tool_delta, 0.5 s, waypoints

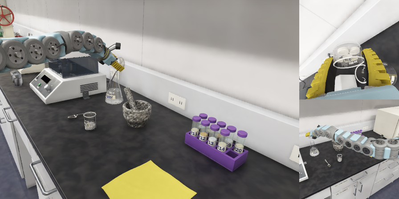R -154 275 1162, 43 53 73, 54 50 -68, 60. Base. Camera 1339, 2 38 93, 100 -5 0

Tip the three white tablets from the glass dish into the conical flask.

R492502499508525488494 B500500500
